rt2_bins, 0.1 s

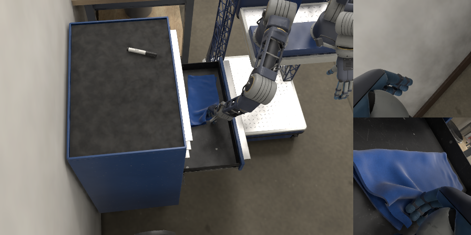R 382 -385 23, 15 4 -99, -96 -24 -16, 34, tips 13 17 104, 18 65 105, 4 62 105, -10 62 102. L 617 -73 663, 0 0 -100, -100 0 0, 81, tips 13 10 103, 18 -89 104, 3 -89 105, -11 -90 102. Camera 1254 -731 1745, -46 8 -88, 12 99 3

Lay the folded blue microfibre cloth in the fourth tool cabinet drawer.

0 127 126 128 126 137 128 151 128 128 128 128 127 129 128 128 128 128 128 128 128 128 128 128 128 128 0 128 128 128 128 128 128 128 128 128 128 128 128
